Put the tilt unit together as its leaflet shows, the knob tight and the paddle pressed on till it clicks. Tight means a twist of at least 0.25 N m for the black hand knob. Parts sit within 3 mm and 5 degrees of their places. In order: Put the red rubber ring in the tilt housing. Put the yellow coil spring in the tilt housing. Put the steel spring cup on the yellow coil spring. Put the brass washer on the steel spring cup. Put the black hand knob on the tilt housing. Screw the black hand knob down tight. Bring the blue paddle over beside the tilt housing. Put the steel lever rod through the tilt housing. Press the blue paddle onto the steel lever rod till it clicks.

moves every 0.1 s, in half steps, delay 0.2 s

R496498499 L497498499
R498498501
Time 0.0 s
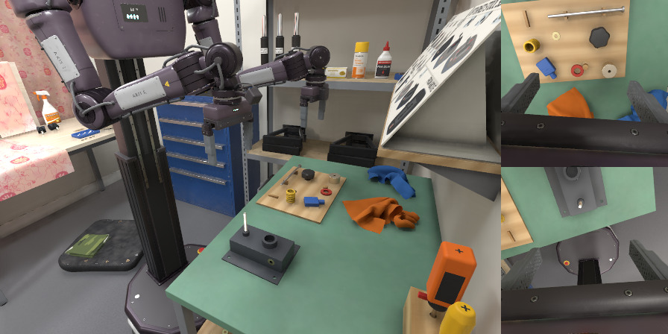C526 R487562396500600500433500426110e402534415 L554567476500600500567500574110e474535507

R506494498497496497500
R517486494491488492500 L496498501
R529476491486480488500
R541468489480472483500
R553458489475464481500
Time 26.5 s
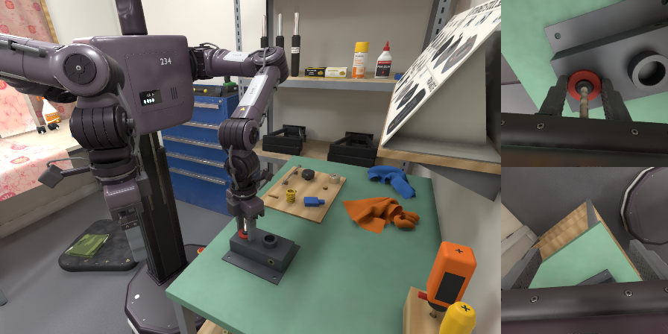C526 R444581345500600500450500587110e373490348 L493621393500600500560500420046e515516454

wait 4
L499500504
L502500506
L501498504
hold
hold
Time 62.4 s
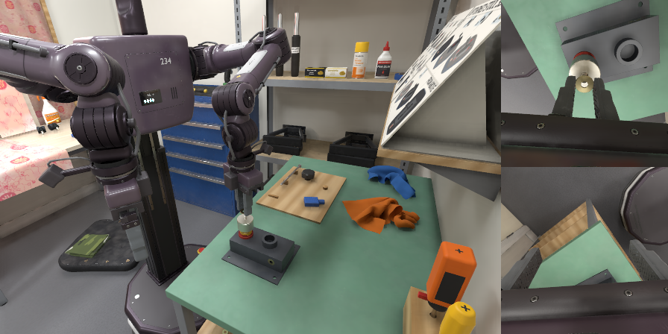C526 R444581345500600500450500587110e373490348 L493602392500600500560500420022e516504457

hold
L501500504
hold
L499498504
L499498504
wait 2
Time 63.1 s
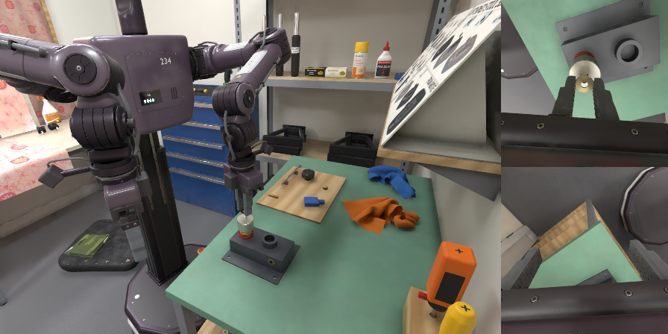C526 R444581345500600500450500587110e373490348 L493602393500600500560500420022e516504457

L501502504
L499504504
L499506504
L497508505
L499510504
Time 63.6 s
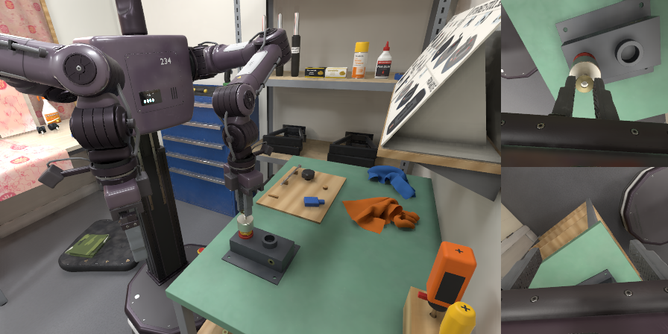C526 R444581345500600500450500587110e373490348 L493602393500600500560500420022e516504457

L499512504
L499512504
L499510503
L499508503
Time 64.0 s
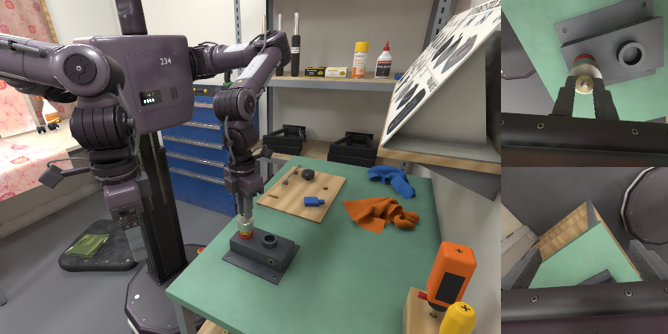C526 R444581345500600500450500587110e373490348 L493605393500600500560500420022e516506457

L499508503
L501508502
L501506504
L499498503
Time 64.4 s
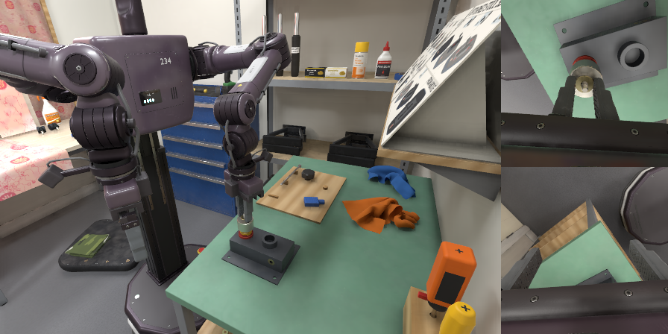C526 R444581345500600500450500587110e373490348 L493607393500600500560500420022e516507456

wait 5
L501498504500500500515
hold
hold
hold
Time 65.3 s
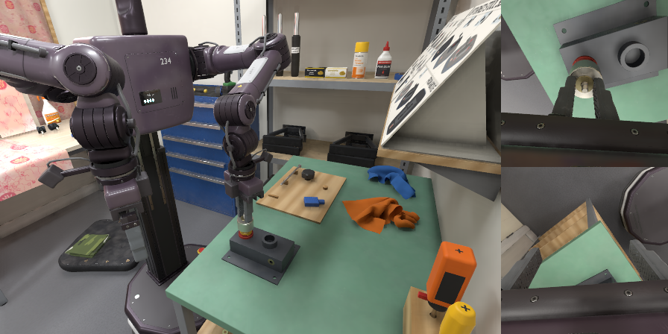C526 R444581345500600500450500587110e373490348 L493607393500600500560500420022e516507456

hold
L499500503
hold
hold
L499482503
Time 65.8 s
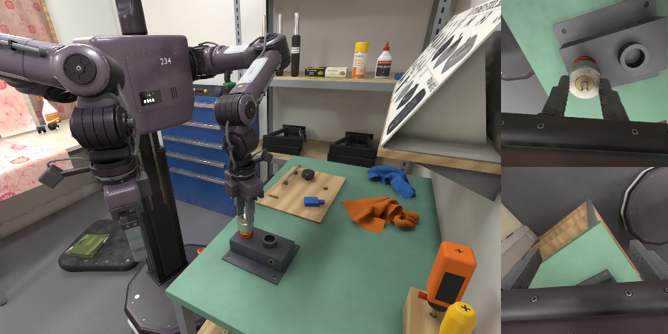C526 R444581345500600500450500587110e373490348 L493607393500600500560500420037e516507456

L502464506500500500536
L511452520
L521452538
L536474560
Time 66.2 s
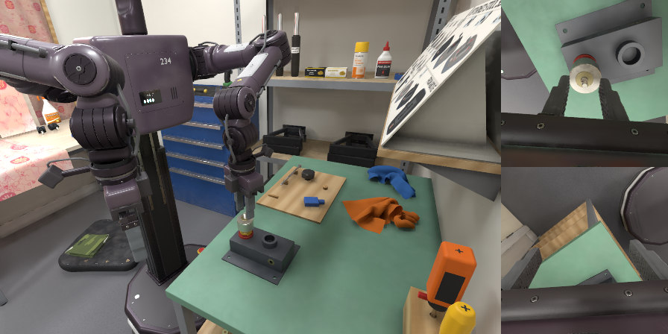C526 R444581345500600500450500587110e373490348 L493602393500600500560500420037e517505457

L549498579
L554512590e536496579
L555514592
L552514590
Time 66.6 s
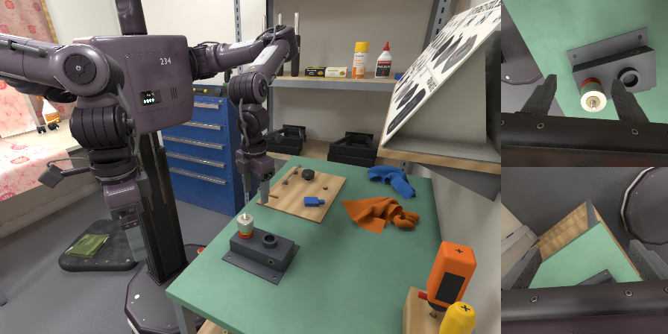C526 R444581345500600500450500587110e373490348 L502598407500600500560500420073e524502470

L552516590
L557518593500498500500
L564518593e509504592
L563514591e502500590
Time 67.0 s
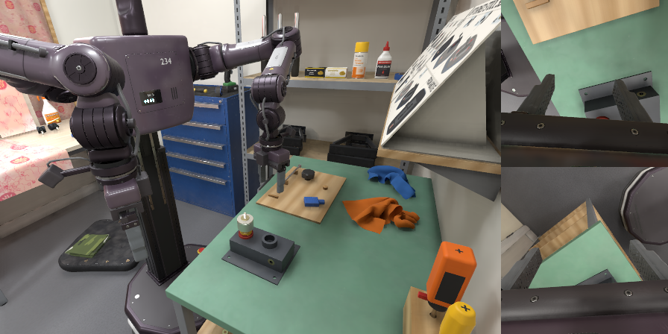C526 R444581345500600500450500587110e373490348 L515602427500600500560500420073e530502490

L560510588e496504585
L555514587e492508578
L554516588
L555514587e483524579
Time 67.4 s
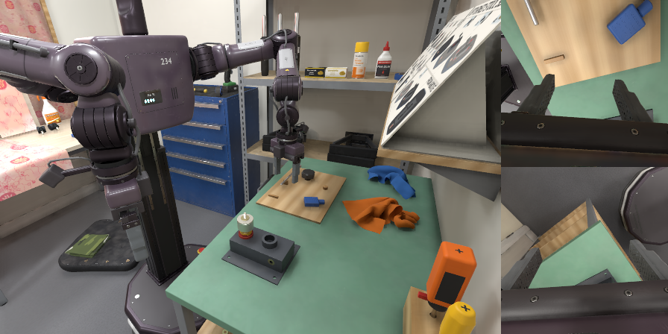C526 R444581346500600500450500587110e373490348 L529605446500600500561500421073e531503511

L558512588e479530578
L559514590
L558518588
L551518586
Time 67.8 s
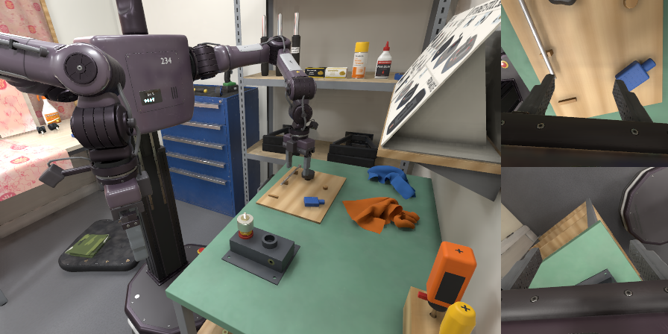C526 R444581346500600500450500587110e373490348 L542609466499600500561500421073e527508529

L544518578
L533526563e486520528
L524534547e494520513
L512532525e502512499
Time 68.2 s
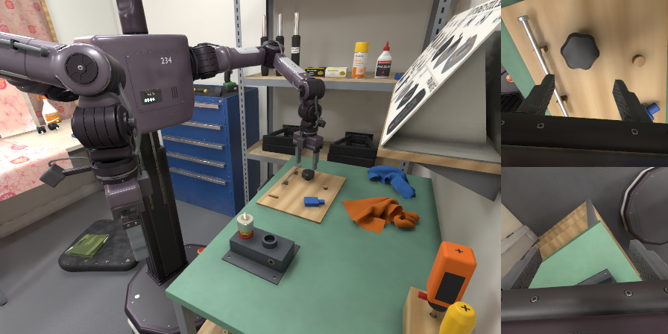C526 R444581346500600500450500587110e373489348 L553614483499600500561500421073e521512541

L504524507e508504491
L498512501e508502491
Le504502492
L497498499
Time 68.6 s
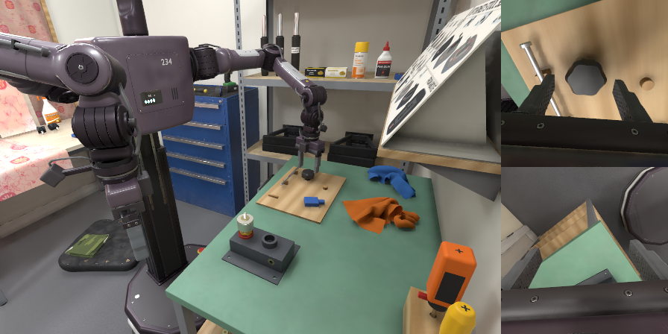C526 R444581346500600500450500587110e373490348 L556620488499600500561500421073e520515543

hold
L498500501
L500506500
L500512500
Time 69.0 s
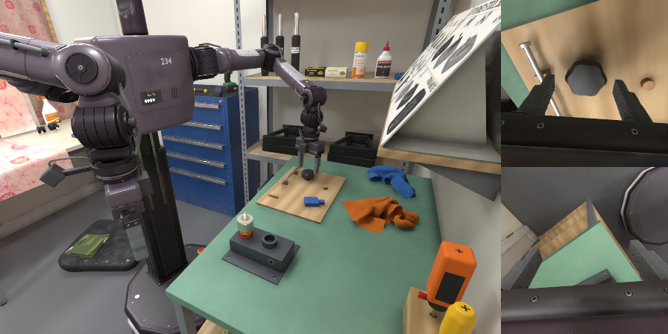C526 R444581346500600500450500587110e373490348 L556620488500600500561500421073e520515542

L500518500
L498522501
L498520501
L500516500
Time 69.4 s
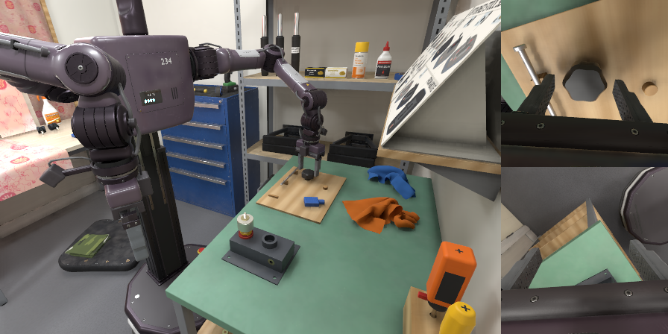C526 R444581346500600500450500587110e373490348 L556624488500600500561500421073e521516541

L498508501
hold
hold
L498498501499500498460
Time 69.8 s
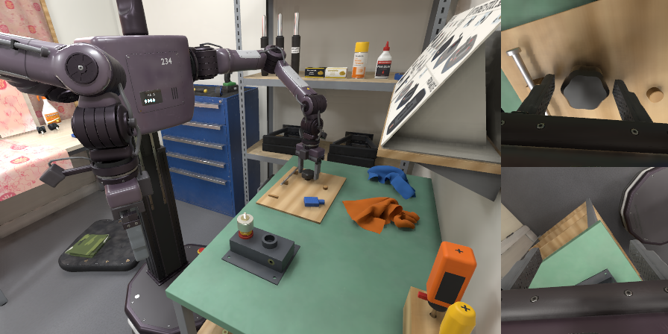C526 R444581346500600500450500587110e373490348 L556627488500600500561500421073e522516540

L498498501500500500460
L498498501500500500460
hold
L498498501500500500460
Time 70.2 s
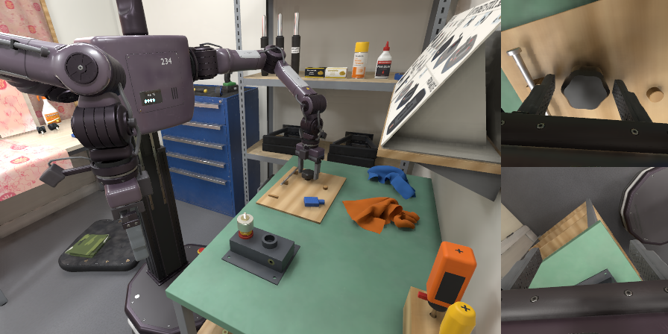C526 R444581346500600500450500587110e373490348 L556627488500600500561500421065e522516540

L496498501500500500460
L496498501500500500490
L498498501500500500490
L498498501500500500490
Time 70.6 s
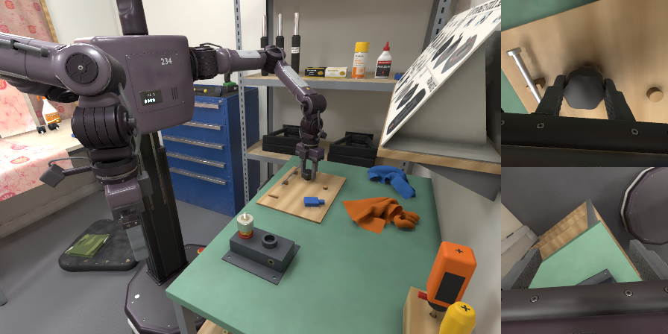C526 R444581346500600500450500587110e373490348 L556627488500600500561500421046e522516540

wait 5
L497498499
L497498497
hold
hold
hold
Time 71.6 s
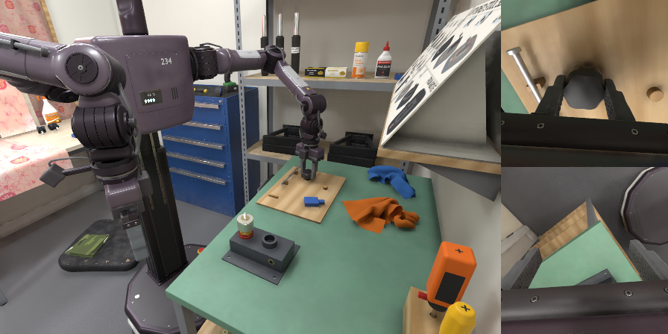C526 R444581346500600500450500587110e373490348 L556627488500600500561500421046e522516540

L498480501
L497460497
L489444480500494500500
L477438461500486500500
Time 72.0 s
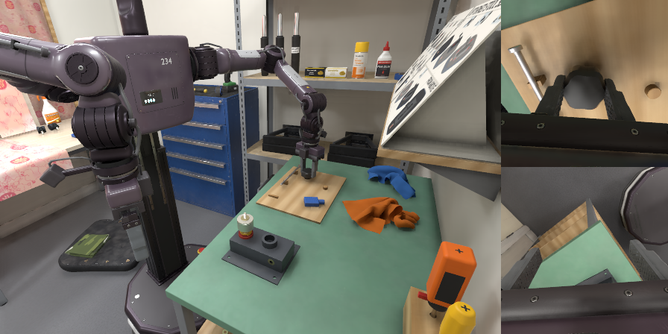C526 R444581346500600500450500587110e373490348 L556624488500600500561500421046e522516540

L463450436500478500500
L452468417500470500500
L446476417500466500500
L443476420500466500500e526488443
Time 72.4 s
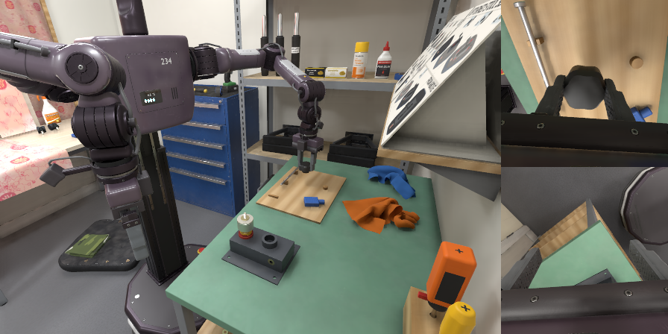C526 R444581346500600500450500587110e373490348 L550613477500600499571500429046e522514540

L438474419500466500500e527484434
L436474418501466502500
L438476417501466502500
L441476414500466500500
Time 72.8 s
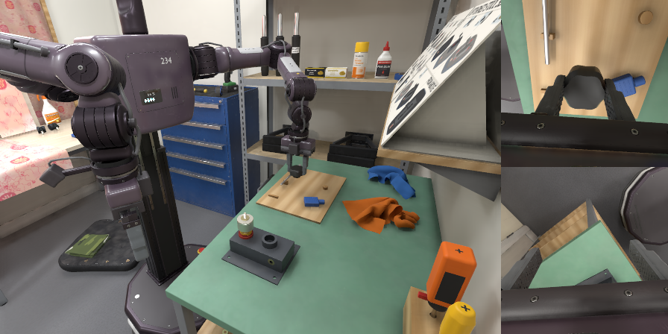C526 R444581346500600500450500587110e373489348 L538608459501600500587500450046e527512528

L443474413498466501500e515482415
L441474416498466501500e508464407
L443472415500466500500e501462399
L443472413500466500500e494466397
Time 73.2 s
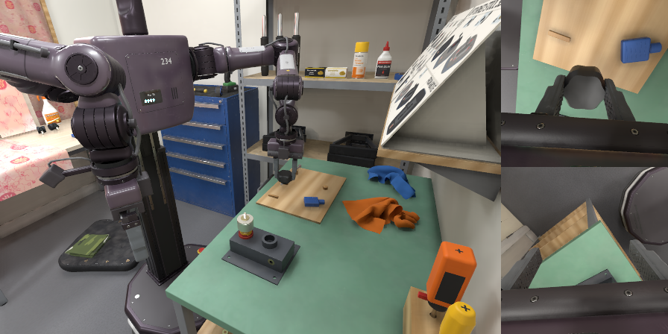C526 R444581345500600500450500587110e373490348 L525603440500600500597500474046e531510511

L443472413500466500500e484466398
L445470415498466501500e478474406
L443474415498464501500e472480408
L440478418498466501500e466482408
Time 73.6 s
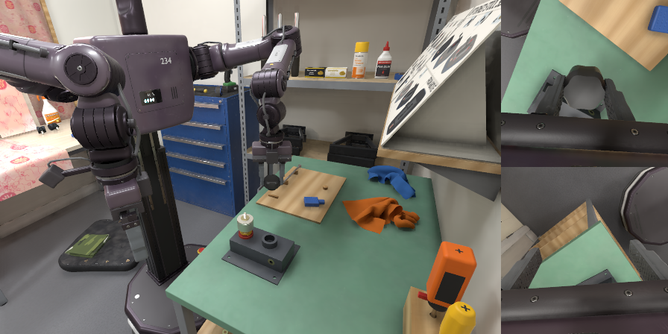C526 R444581345500600500450500587110e373490348 L512597420500600500600500500046e530502489

L444484424500472500500
L449490428500476500500
L457504438498486501500
L465516450498494501500
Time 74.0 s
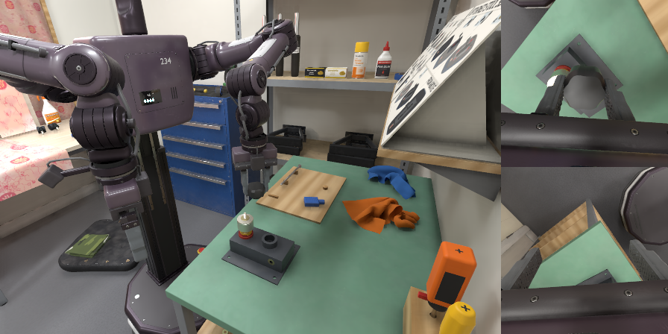C526 R444581345500600500450500587110e373490348 L499593402500600500597500523046e523498470

L480520471
L492516488
L497508499
hold
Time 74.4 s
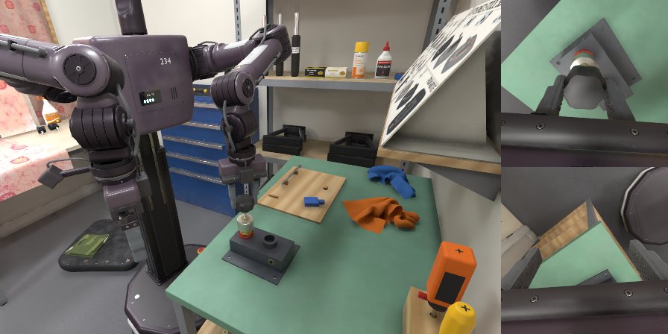C526 R444581345500600500450500587110e373490348 L493597392500600500596500528046e517502458

hold
hold
hold
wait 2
L502500506
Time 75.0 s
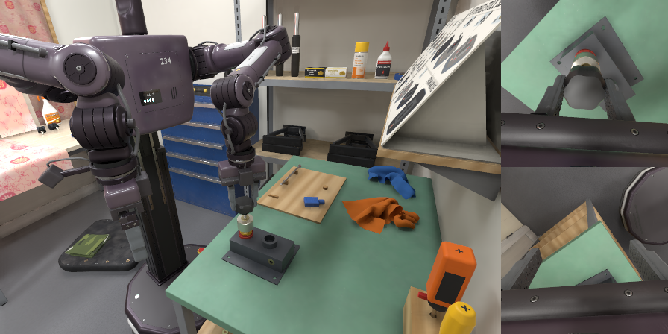C526 R444581345500600500450500587110e373490348 L493598392500600500596500528046e517503458

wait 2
L499498503
hold
L499498504
L500502506
L501504508
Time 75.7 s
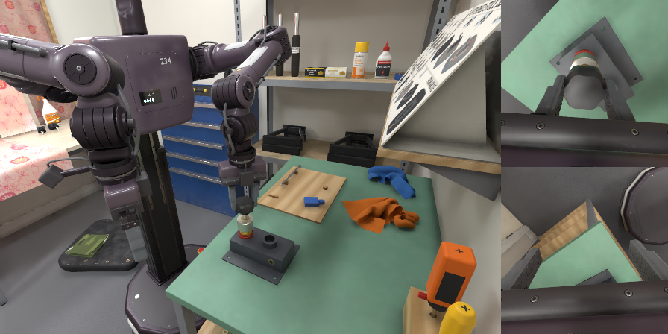C526 R444581345500600500450500587110e373490348 L493598392500600500596500528046e517503458

L500506506
L499506503
L498506501
L499506503
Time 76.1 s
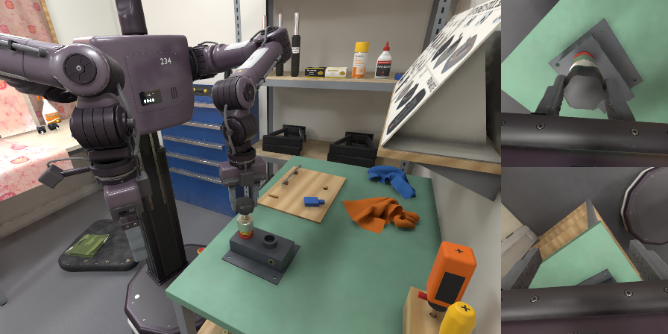C526 R444581345500600500450500587110e373490348 L493599393500600500596500528046e517503458

L499508503
L499506504
L501504504
L501502504
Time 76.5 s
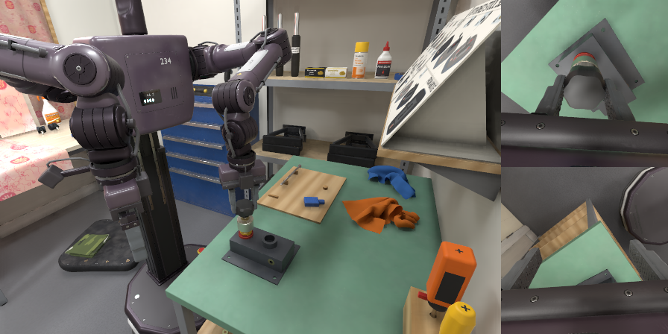C526 R444581345500600500450500587110e373490348 L493601393500600500596500528046e517504458

hold
L499500503
hold
hold
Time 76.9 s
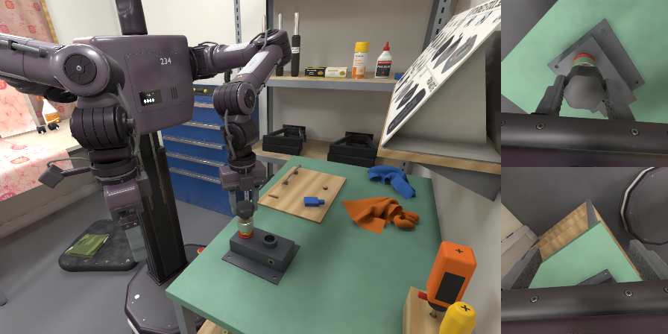C526 R444581345500600500450500587110e373490348 L493602393500600500596500528046e517505458

L501498502500532500500e494486496
L501498502500566500500
L501496502500586500500
L501496502500598500500e487472492
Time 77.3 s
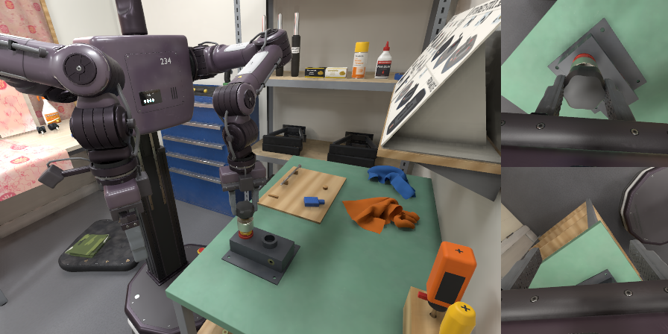C526 R444581345500600500450500587110e373490348 L493602393500600500598500519046e517504458

L501496502500604500500
L501496502500606500500
L500496500500606500500e482468491
L500496500500606500500
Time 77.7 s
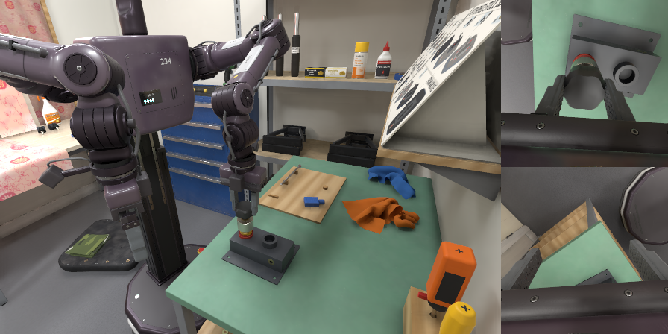C526 R444581345500600500450500587110e373490348 L493602393500600500586500449046e514498456

L500498500500606500500
L500498500500606500500e474472485
L500498500500606500500e482482489
L500498500500606500500e496502495
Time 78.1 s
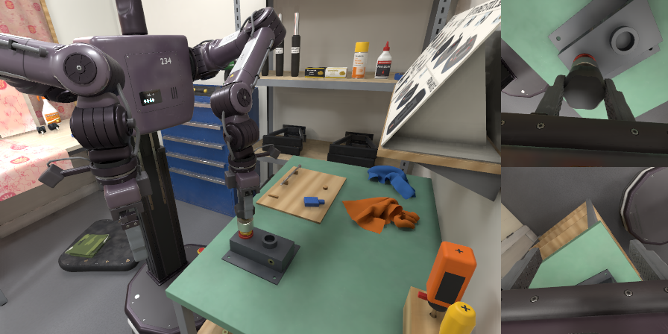C526 R444581345500600500450500587110e373490348 L494602393500600500523500403046e510492454

L498498501500606500500e499504496
L498498501500606500500e496502495
L498498501500606500500e497502497
L499498503500606500500e497502497
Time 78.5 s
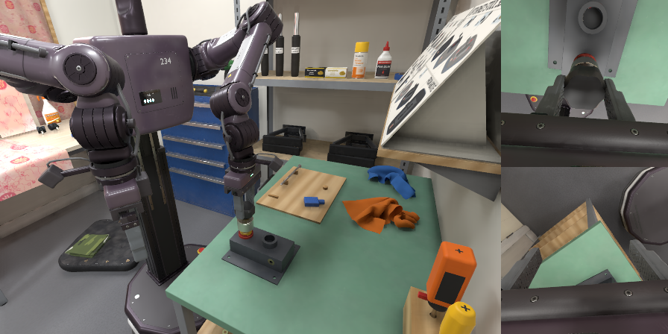C526 R444581345500600500450500587110e373490348 L494602393500600500445500417046e508489453

L499498503500606500500e499502496
L499498503500606500500e501504497
L499498503500606500500e496500495
L499498504500606500500e494500496
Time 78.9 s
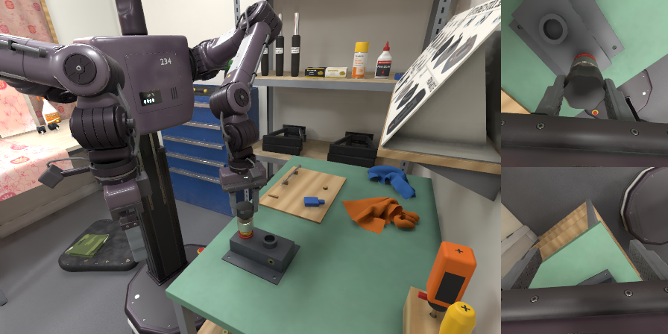C526 R444581345500600500450500587110e373490348 L493602392500600500402500482046e508489453

L499498504500606500500e499504498
L499498504500606500500e501506497
L499498504500606500500e496500495
L499498504500604500500e496502495
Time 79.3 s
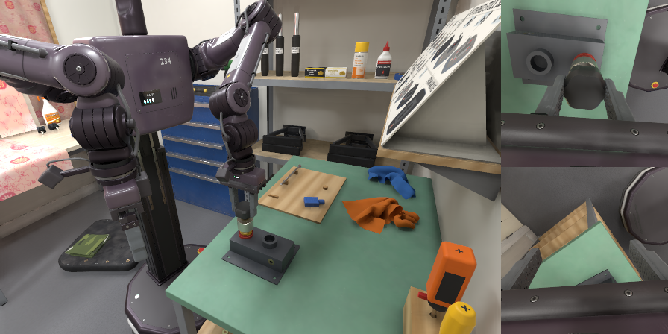C526 R443581345500600500450500587110e373490348 L493602392500600500419500559046e508489453

L501498504500592500500
L501498504500574500500
L501498504500544500500
hold
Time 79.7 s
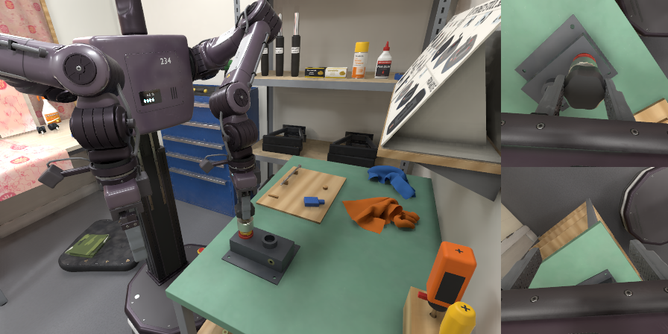C526 R444581345500600500450500587110e373490348 L493602393500600500483500598046e507488453

hold
hold
L501498504499500498517
hold
